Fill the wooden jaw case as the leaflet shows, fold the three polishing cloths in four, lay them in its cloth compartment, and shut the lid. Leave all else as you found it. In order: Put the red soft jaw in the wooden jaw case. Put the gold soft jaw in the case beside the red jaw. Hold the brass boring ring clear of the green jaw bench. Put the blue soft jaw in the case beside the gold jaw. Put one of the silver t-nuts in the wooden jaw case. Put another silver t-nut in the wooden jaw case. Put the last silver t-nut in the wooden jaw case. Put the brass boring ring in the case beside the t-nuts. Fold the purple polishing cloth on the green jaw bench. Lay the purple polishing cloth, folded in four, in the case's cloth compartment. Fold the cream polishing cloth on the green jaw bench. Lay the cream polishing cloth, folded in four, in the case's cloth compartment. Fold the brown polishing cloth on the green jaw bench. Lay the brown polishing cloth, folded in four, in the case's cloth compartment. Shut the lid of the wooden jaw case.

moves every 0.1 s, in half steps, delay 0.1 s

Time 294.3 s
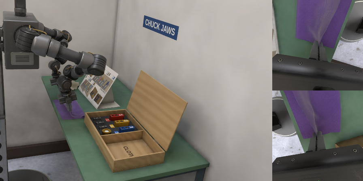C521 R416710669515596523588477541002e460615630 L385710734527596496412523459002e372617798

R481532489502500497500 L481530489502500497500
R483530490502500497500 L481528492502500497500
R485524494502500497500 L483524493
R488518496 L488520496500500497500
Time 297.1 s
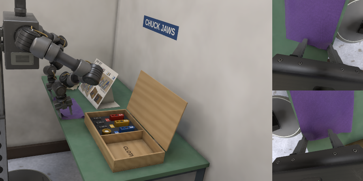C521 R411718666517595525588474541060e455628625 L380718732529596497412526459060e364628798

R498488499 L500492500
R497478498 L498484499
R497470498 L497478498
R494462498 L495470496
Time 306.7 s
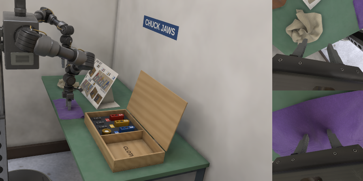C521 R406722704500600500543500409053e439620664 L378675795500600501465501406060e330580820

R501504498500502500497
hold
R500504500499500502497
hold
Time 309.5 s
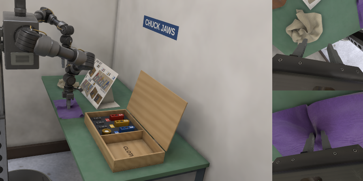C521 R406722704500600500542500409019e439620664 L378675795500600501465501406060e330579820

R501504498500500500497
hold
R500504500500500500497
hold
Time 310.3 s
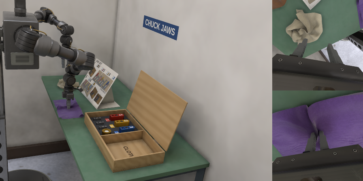C521 R406722704500600500542500409010e439620664 L378675795500600501465501406060e330579820

R500504500500500500497
hold
hold
R500504497
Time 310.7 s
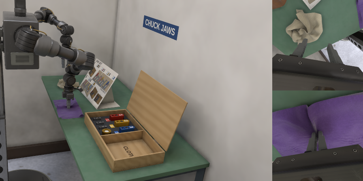C521 R406722704500600500542500409007e439620664 L378675795500600501465501406060e330579820

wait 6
R500500500
R500498500
R500490500
R500484497
R501476498500500500495
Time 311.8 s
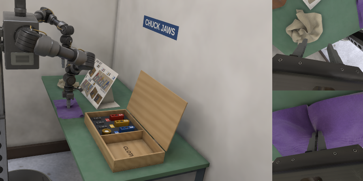C521 R406721704500600500542500409004e440620664 L378675795500600501465501406060e330580820

R501472498
R500468500
R500468500
R500470500
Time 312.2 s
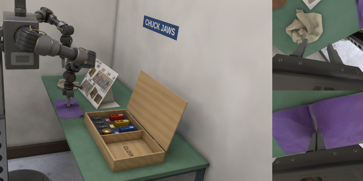C521 R406716703500600500542500409002e441617664 L378675795500600501465501406060e330579820

R500470500
R500468500
R498466499
R500462500
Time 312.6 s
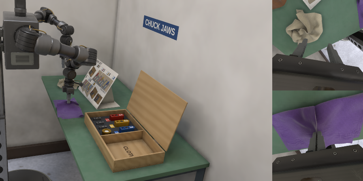C521 R406711703500600500542500409002e443613664 L378675795500600501465501406060e330579820

R501458498
R503454500
R503450500
R502450501
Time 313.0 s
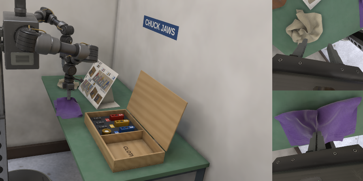C521 R406703703500600500542500409002e444608664 L378675795500600501465501406060e330579820

R502448501
R502450501e508454503
R503450500e505444506
R502448501e505432506
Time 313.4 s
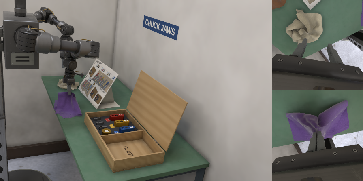C521 R407694703500600500542500409002e446601664 L378675795500600501465501406060e330579820

R500448500e503440507
R500448500e504450501 Le503496500
R501452498e504460498
R503454500e504460498
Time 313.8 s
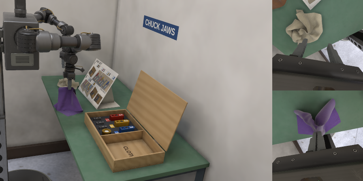C521 R407684704500600500542500409002e447590666 L378675795500600501465501406060e330580820

R503464500e500460500
R502470501e499456502
R500482500e499464502
R500490500e500478500
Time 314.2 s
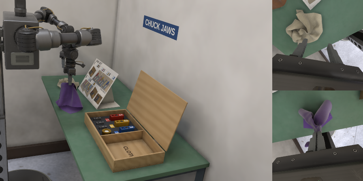C521 R407677704500600500542500409002e447582665 L379675795500600501465501406060e330579820

Re500492500
hold
hold
hold
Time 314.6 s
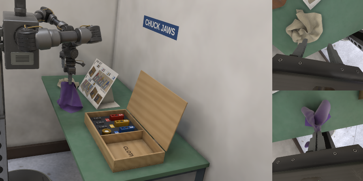C521 R407675704500600500542500409002e446579666 L378675795500600501465501406060e330579820

hold
hold
hold
hold
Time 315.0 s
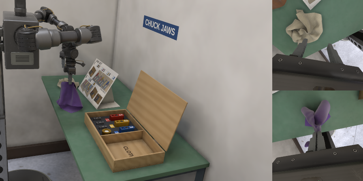C521 R407675704500600500542500409002e446579666 L378675795500600501465501406060e330579820

hold
hold
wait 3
R503502502
R509504504
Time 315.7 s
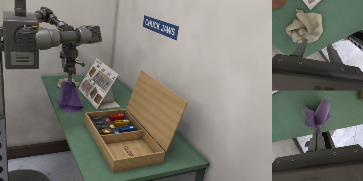C521 R407675704500600500542500409002e446579666 L378675795500600501465501406060e330579820

R519510508
R526514512
R535518516
R542520518
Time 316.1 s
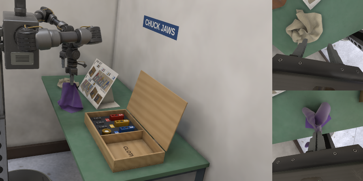C521 R411677705500600500542500409002e447581665 L378675795500600501465501406060e330579820

R545522520
R545524520
R545524520
R540526519
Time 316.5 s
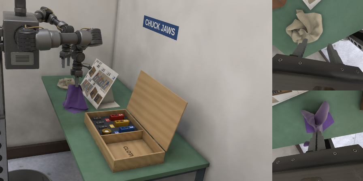C521 R419682709500600500542500409002e448583664 L379675795500600501465501406060e330579820

R537530517
R534534515
R529538514
R525540510
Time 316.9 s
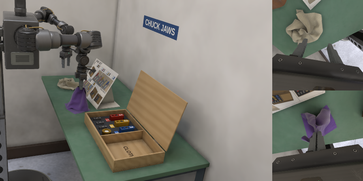C521 R426687712500600500542500409002e448587664 L378675795500600501465501406060e330579820

R520544510
R520542510
R520544510
R520544510
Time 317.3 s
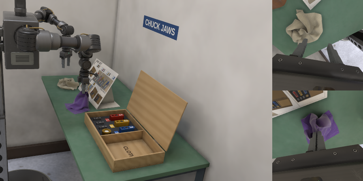C521 R430695714500600500542500409002e446593665 L378675795500600501465501406060e330579820

R520546510
R520544510
R521544508
R520542510
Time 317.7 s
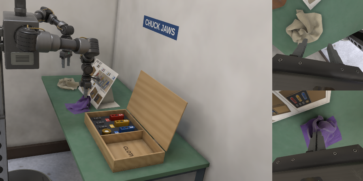C521 R434704716500600499542500409002e444599667 L379675795500600501465501406060e330579820

R517538507e489538502
R515532506
R510524503
R508516503
